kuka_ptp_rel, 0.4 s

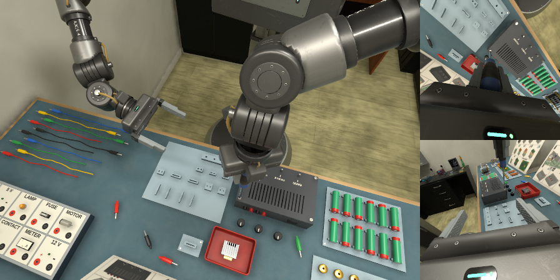R joints 80 39 -121 91 10 40 -114, 513 -86 167, -11 96 -25, 99 12 0, 110. L joints 115 13 -128 94 -56 22 -148, 557 154 219, 0 0 -100, -68 74 0, 29. Torso joints 780. Base. Camera 777 200 719, -45 -28 -85, -50 86 -2

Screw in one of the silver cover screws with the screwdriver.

R: PTP_REL {A1 -0.04, A2 -0.04, A3 0.02, A4 -0.13, A5 0.01, A6 0.08, A7 0.03}
L: PTP_REL {A1 -1.35, A2 1.23, A3 3.41, A4 -0.59, A5 -3.64, A6 -0.67, A7 19.14}
L: GRIP(0.1)
